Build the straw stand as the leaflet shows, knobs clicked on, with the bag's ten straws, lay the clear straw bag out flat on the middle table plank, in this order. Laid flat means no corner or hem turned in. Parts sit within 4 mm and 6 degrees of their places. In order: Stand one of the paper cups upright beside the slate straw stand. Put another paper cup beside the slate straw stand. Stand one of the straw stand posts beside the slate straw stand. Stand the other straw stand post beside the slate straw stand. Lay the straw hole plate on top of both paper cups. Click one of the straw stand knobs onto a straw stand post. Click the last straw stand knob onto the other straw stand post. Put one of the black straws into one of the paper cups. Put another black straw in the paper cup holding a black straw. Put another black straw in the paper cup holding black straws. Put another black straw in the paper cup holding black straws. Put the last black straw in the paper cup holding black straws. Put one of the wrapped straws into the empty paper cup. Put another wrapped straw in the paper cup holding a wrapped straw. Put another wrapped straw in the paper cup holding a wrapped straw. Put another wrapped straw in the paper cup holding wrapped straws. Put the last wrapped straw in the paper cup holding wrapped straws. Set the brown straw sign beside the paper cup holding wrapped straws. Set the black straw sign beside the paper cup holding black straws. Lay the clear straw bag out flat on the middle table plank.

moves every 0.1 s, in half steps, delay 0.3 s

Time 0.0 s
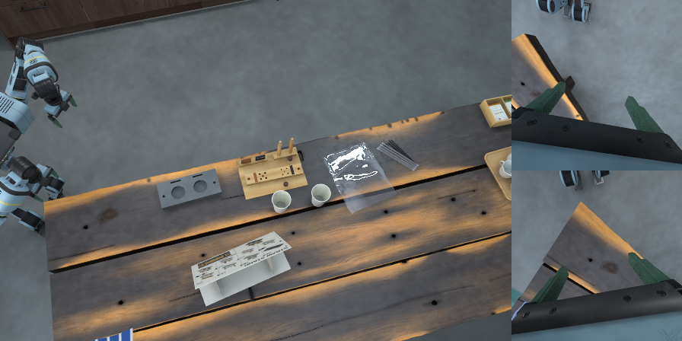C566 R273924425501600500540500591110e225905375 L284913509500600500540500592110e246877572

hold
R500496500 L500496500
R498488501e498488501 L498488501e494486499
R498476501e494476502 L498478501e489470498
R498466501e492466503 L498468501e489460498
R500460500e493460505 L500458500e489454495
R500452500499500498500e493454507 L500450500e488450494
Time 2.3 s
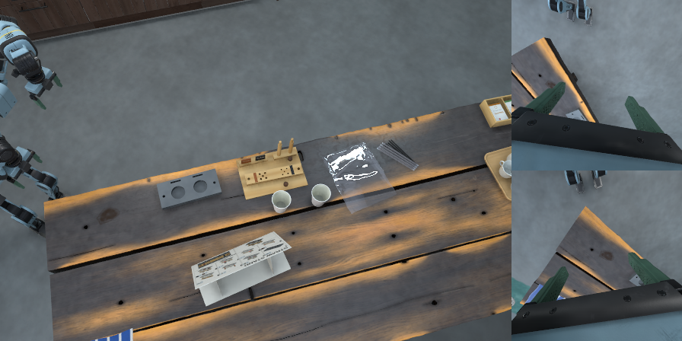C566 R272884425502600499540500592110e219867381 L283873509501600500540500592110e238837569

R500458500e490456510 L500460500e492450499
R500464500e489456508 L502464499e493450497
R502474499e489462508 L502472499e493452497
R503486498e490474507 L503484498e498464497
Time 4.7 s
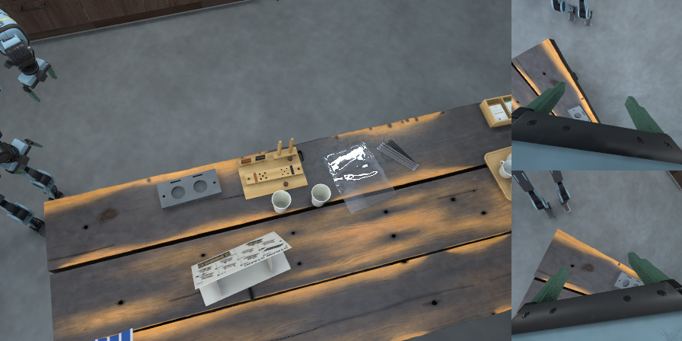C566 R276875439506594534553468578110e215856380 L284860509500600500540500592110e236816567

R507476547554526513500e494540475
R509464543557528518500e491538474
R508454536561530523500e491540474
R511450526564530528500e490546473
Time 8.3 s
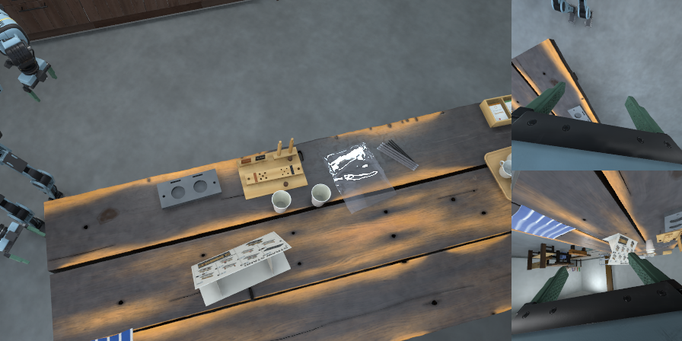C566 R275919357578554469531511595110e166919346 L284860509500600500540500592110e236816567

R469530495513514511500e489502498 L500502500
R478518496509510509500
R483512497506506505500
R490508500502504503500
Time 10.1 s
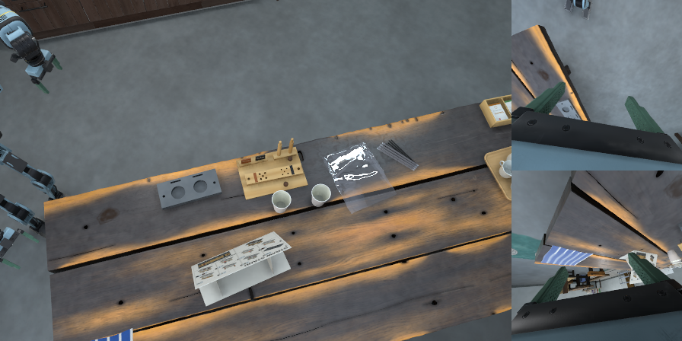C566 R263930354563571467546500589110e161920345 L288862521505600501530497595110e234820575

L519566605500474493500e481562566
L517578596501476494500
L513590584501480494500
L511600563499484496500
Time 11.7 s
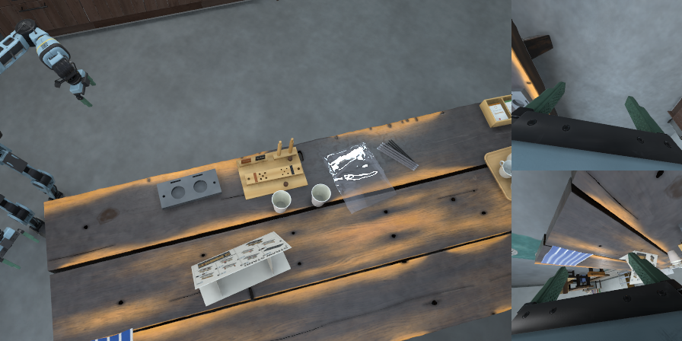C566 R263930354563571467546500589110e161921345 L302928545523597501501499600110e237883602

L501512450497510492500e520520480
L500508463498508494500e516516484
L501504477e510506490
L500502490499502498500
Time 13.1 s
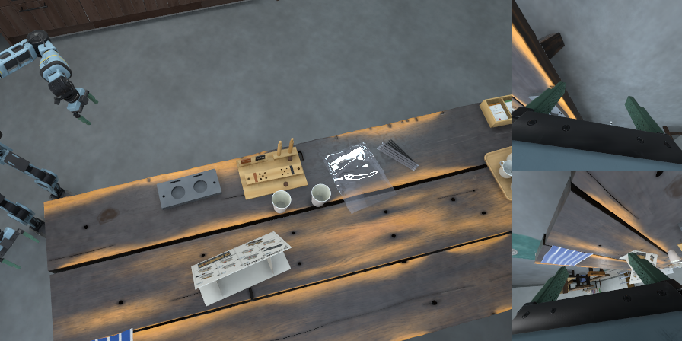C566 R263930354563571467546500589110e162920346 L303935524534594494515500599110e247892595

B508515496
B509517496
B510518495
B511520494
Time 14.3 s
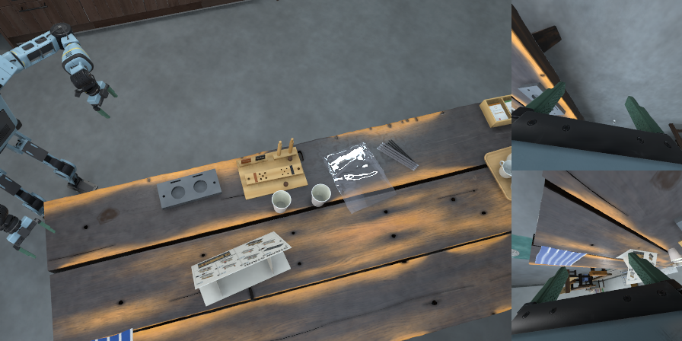C566 R278930365561571464550500587110e177920361 L326935533534594493520500598110e274892606

B519534490
B520535490
B521537490
B521537489
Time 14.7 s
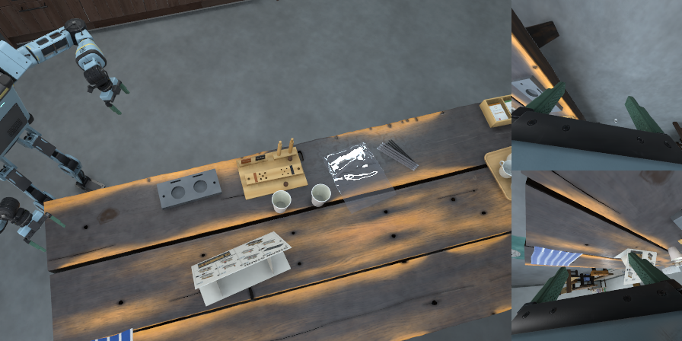C566 R286930371560571463552500585110e186920370 L338935538533594492522500598110e290892612

B521538489
B522539489
B522540488
B522540488
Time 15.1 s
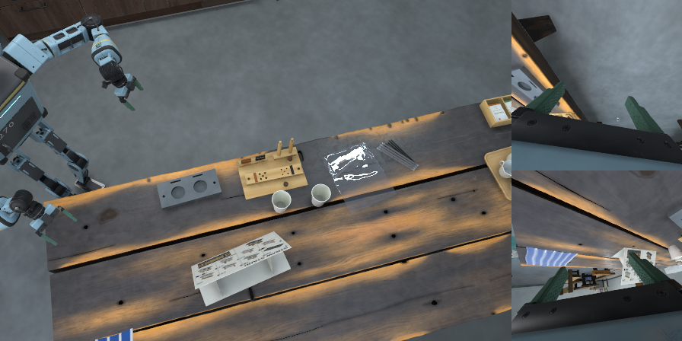C566 R299930378559571461555500583110e197920380 L357935543533594491525500597110e308892619

B523541488
B523541489
B523540489
B523541488
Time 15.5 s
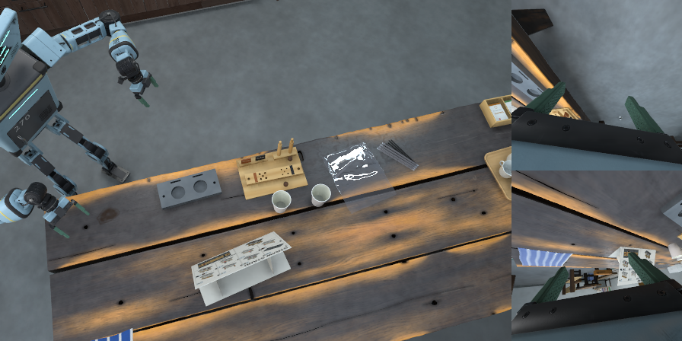C566 R311930385558571459558500581110e209920391 L374935548533594490529500596110e328892625

B522541488
B522540488
B522540489
B523540489
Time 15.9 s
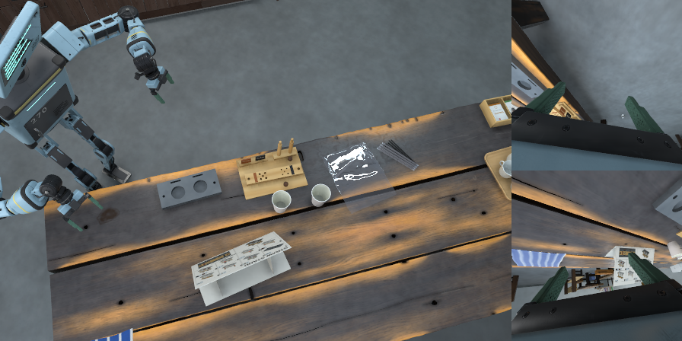C566 R324930392556571457561500579110e222920401 L393935552532594489532500595110e350892631

B522539489
B522538488
B521538489
B520537490
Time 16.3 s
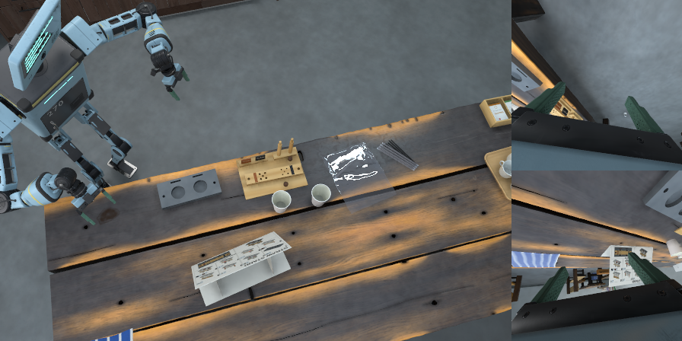C566 R337930398555571455563500577110e236920411 L411935556532594487535500594110e371892636

B520536490
B520535490
B519534490
B518532490
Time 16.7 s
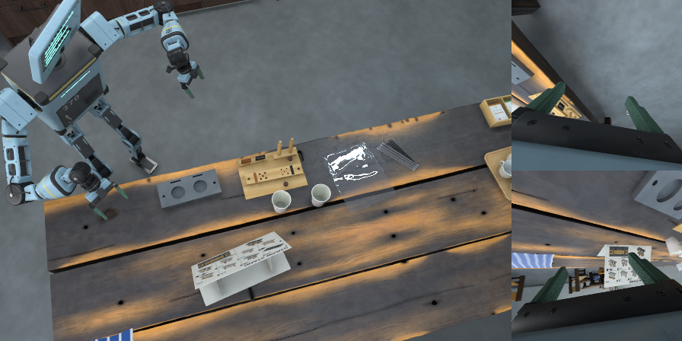C566 R349930403553571453566500575110e248920420 L429935559531594486538500592110e391892641

B517530491
B516529492
B515528492
B514526492
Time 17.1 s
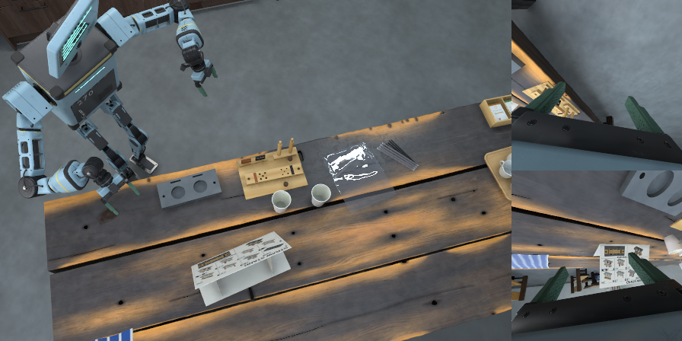C566 R360930408552571451568500573110e260920427 L445935561531594485541500591110e409892644

B513524493
B513523494
B512521494
B510519495
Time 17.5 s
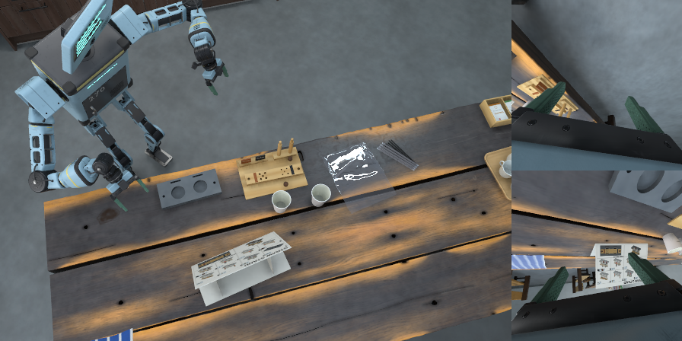C566 R369930411550571450570500571110e270920433 L458935562531594485543501590110e424892646

B509517495
B508515496
B507513496
B506511497
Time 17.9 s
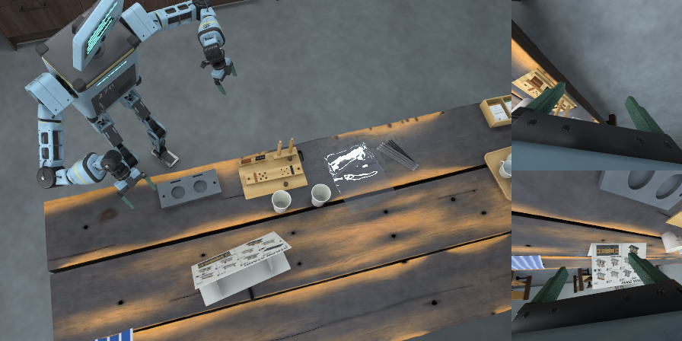C566 R377930414550571449571500570110e277920437 L468935563530594484545500589110e436892647

B505508497
B504506498
B502504499
hold
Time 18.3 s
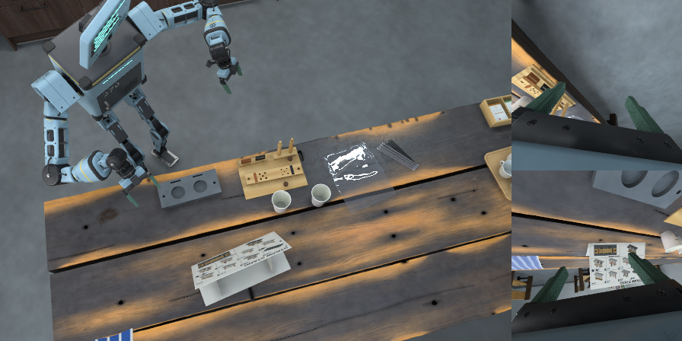C566 R381930415549571449572500569110e282920440 L474935564530594484546500589110e443892648

B501501500
B501503499
B502505499
B504507498
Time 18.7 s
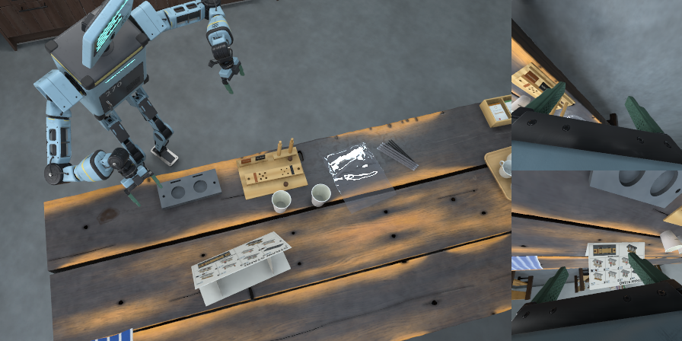C566 R382930416549571449572500569110e284920441 L476935564530594484546500589110e445892648

B505509497
B506511497
B507513497
B509515496
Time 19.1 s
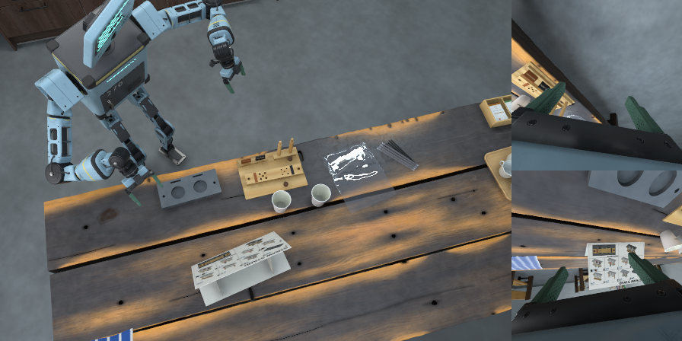C566 R384930416549570448572500569110e285920441 L477935564530594484547500588110e447892649

B510517495
B510519494
B511521494
B512523494
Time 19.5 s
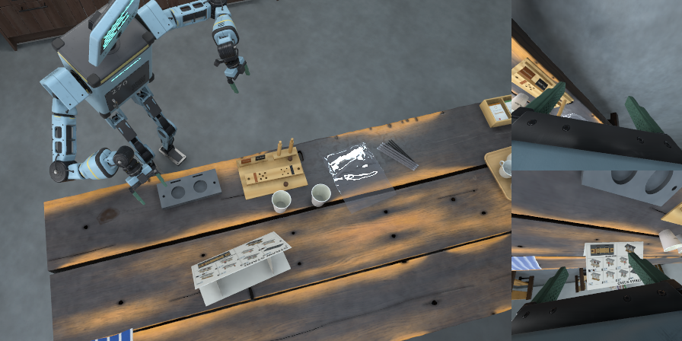C566 R387930417548571448573500568110e290920444 L482935564530594483547500588110e454892649

B514525493
B515526492
B516528492
B516530492
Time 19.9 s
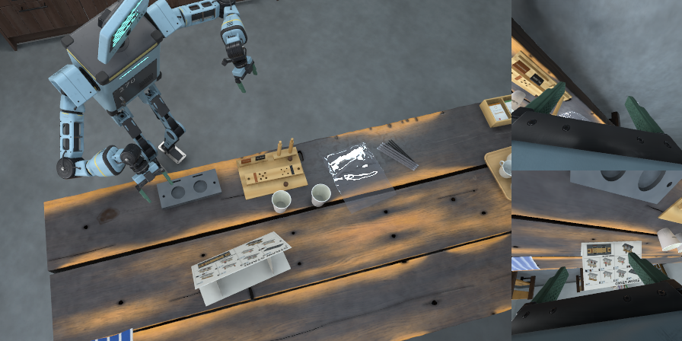C566 R395930420547570447574500567110e297920448 L493935565530594483549500587110e465892650

B517531492
B518532491
B519534490
B519535490
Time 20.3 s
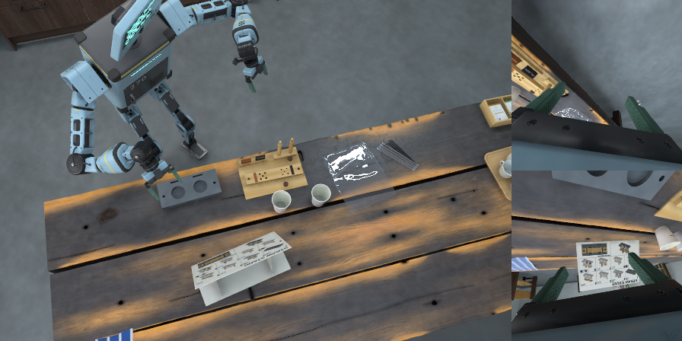C566 R405930422546571446576500565110e307920453 L506935565529594482551500586110e480892651

B519536490
B520537490
B521538489
B522539489
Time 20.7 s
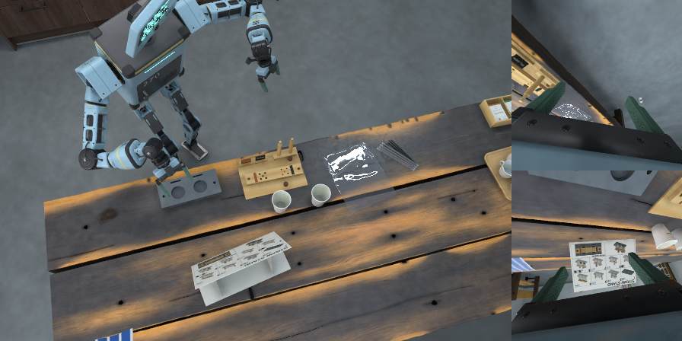C566 R416930425544571445578500563110e320920458 L521935565529594481554500584110e498892652

B522539489
B522540489
B522540489
B523540489
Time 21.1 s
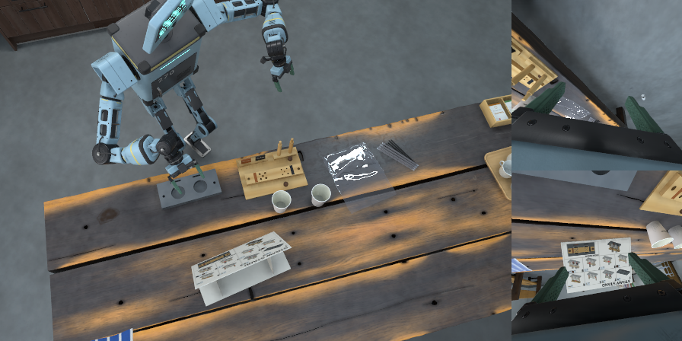C566 R429930428543571443580500560110e334920464 L539935564528594480556500583110e518892652

B523541489
B523541488
B523541488
B522541488
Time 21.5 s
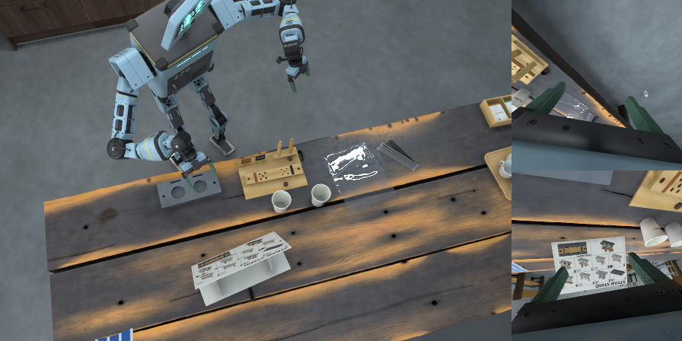C566 R443930431541570442582500558110e349920470 L557935564527594479559500581110e540892652

B522540489
B522540489
B522540489
B522539489
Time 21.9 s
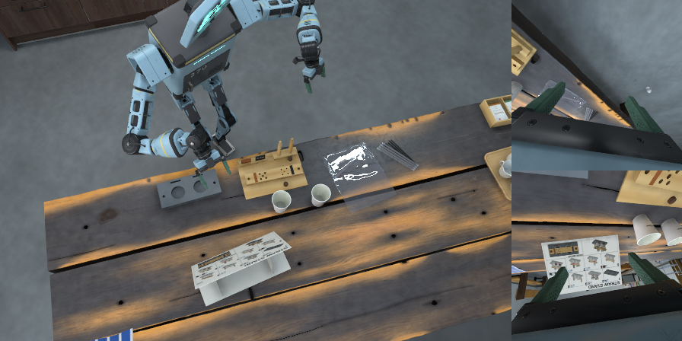C566 R456930433539571441583500555110e365920475 L574935562527594479561500579110e562892650

B521538489
B521537490
B520536490
B519535490
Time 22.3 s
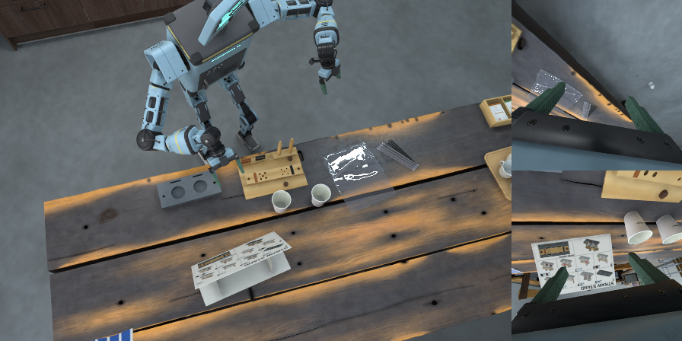C566 R472930435537571439585500552110e381920480 L595935559526594478564500577110e583892648

B519534490
B518533491
B518532491
B517531491
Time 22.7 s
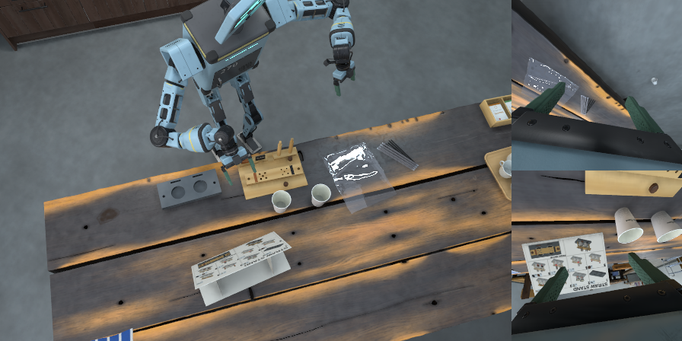C566 R485930436535571438587500549110e395920484 L612935556525594477567500574110e603892646

B516529492
B515527493
B514526493
B513524493
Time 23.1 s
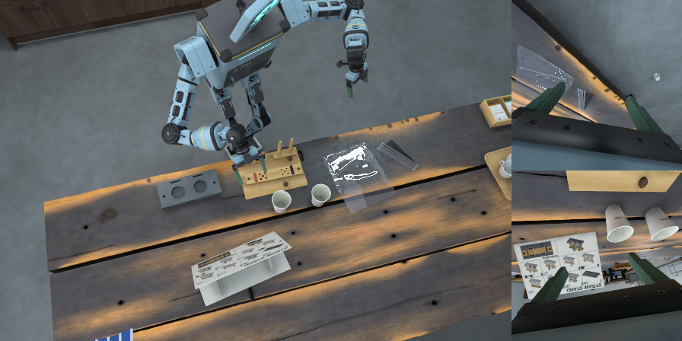C566 R496930436533571437588500547110e408920487 L626935553525594476569500573110e620892643

B512522494
B511520494
B510519495
B509517495
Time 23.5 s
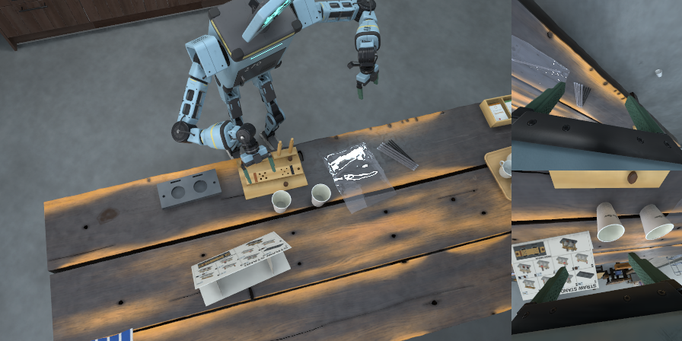C566 R506930437532571437589500545110e419920489 L638935551524594476570500571110e634892641

B508514496
B507512496
B506510497
B504508498
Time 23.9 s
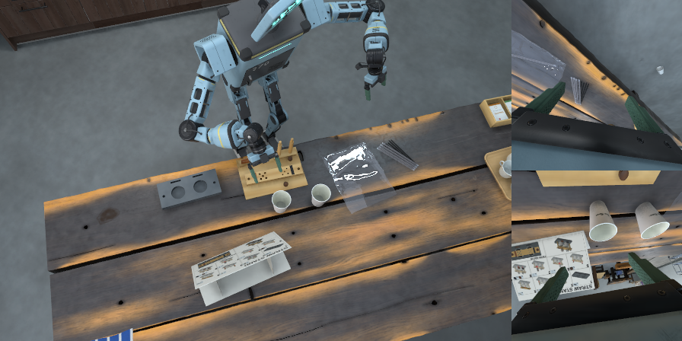C566 R513930437531571436590500543110e426920491 L647935549524594475571500570110e644892639

B503506499
B502504499
hold
hold
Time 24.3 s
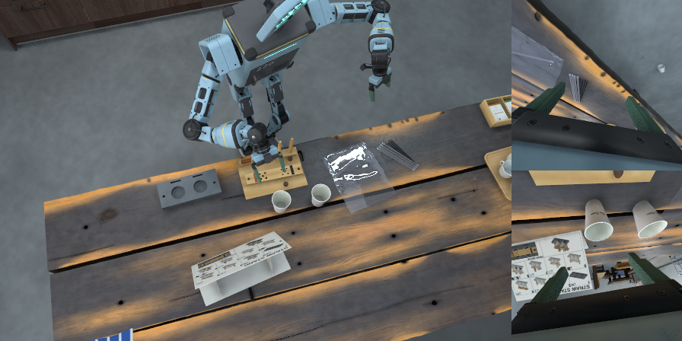C566 R516930437530571436590500543110e430920491 L652935547523594475572500569110e649892637

hold
hold
hold
R503520500
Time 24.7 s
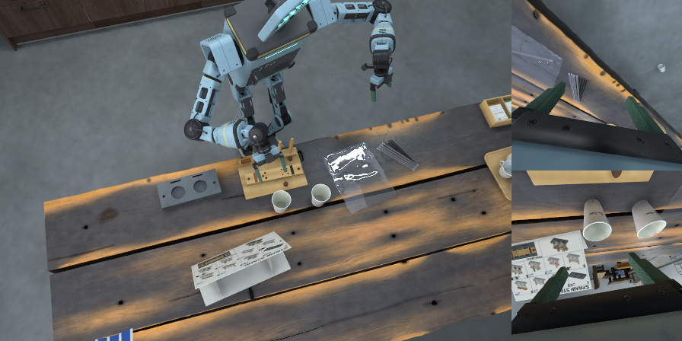C566 R517930437530571436591500542110e431920492 L653935547523594475572500569110e651892637

R503544500
R505576494
R510592486
R514584478500498500500
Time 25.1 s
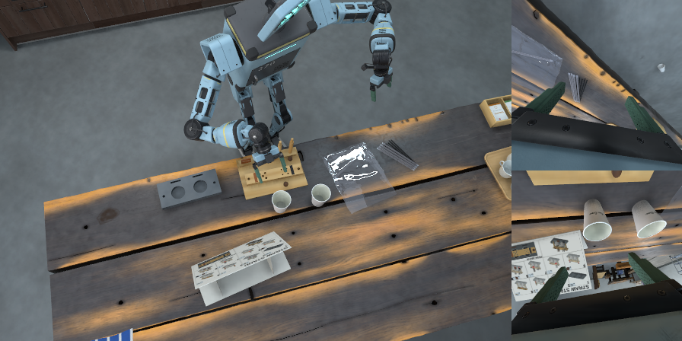C566 R517931437530571436591500542110e431921492 L653935547523594475572500569110e651892637

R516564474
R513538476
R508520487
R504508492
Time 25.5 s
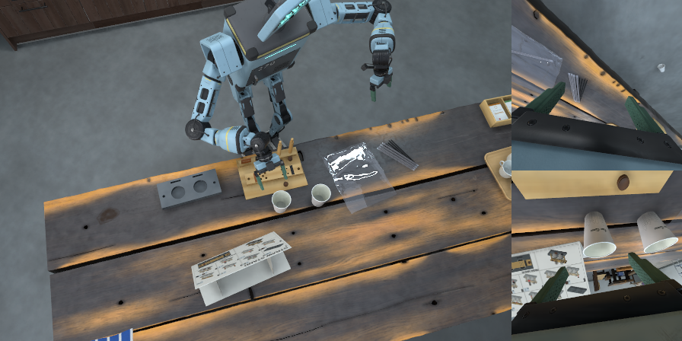C566 R519949434530571436590500543110e432927496 L652935547523594475572500569110e651892637

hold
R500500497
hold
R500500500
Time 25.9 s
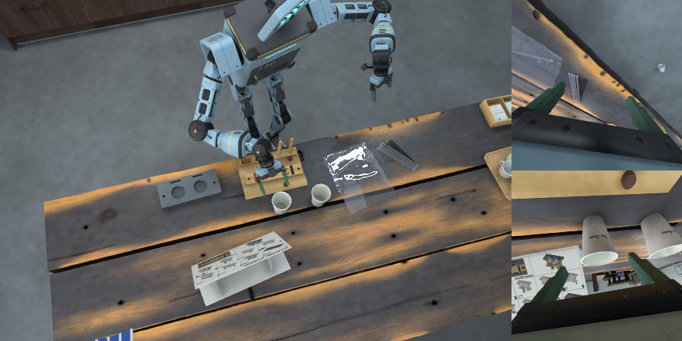C566 R521954430530571436590500543110e435929496 L653935547523594475572500569110e651892637

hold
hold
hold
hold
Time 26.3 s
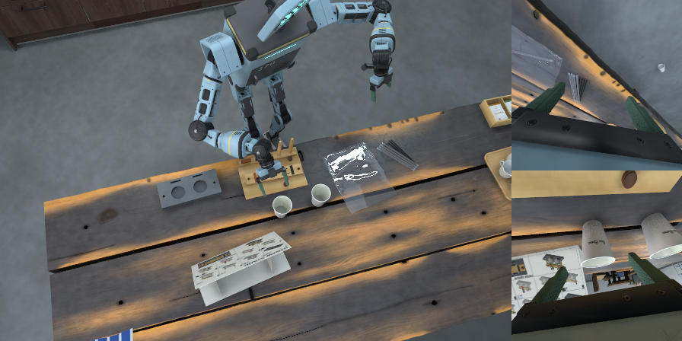C566 R521955430530571436590500543110e435929496 L653935547523594475572500569110e651892637

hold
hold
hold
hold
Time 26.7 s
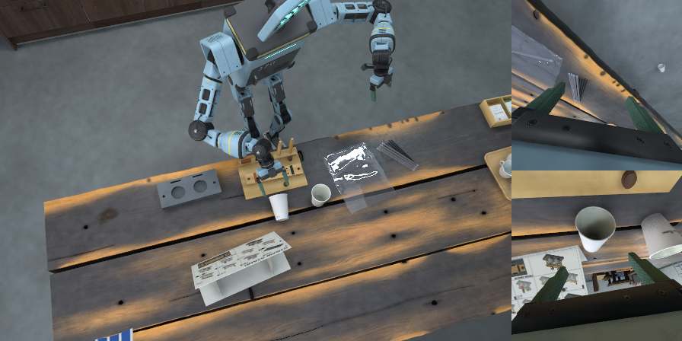C566 R521955430530571436590500543110e435929496 L653935547523594475572500569110e651892637

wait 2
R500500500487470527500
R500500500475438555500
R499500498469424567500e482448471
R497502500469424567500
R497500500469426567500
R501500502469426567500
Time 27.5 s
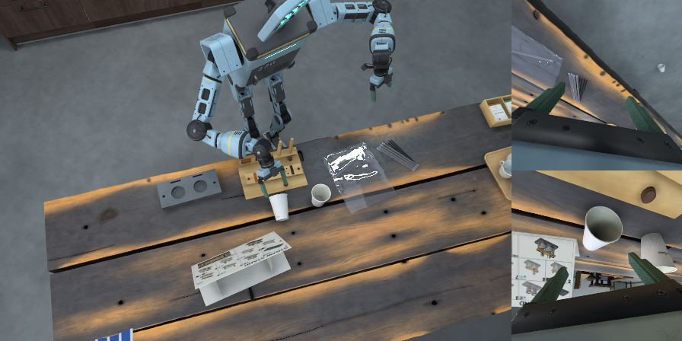C566 R521955430530571436570528565110e433925494 L653935547523594475572500569110e651892637

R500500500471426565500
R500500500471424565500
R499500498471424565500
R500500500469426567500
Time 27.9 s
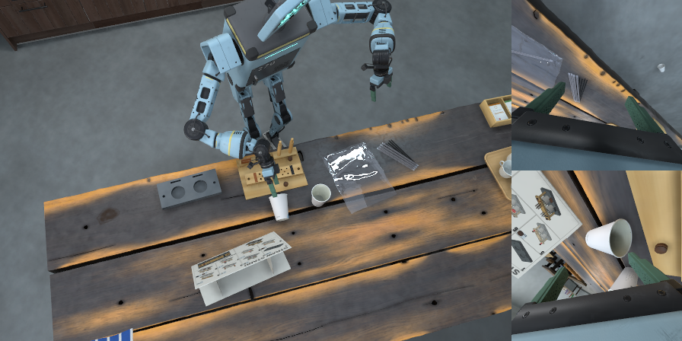C566 R521955430530570436514564576110e431916489 L652935547523594475572500569110e651892637

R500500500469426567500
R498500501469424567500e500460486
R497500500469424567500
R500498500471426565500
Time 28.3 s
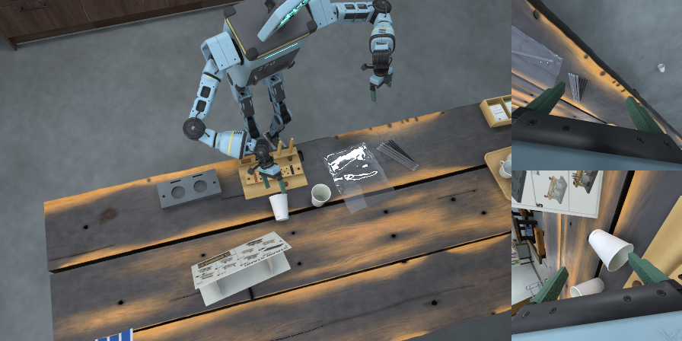C566 R521955430530571436443567547110e430908486 L652935547523594475572500569110e651892637

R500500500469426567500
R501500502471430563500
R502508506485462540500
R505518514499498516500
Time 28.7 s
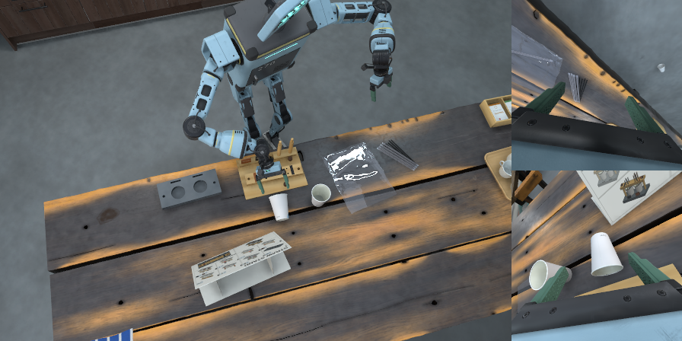C566 R521955430530571436405526483110e431901483 L652935547523594475572500569110e651892637

R509532523508520504500
R511538529512530503500
R508538529512530503500
R506530523510524503500
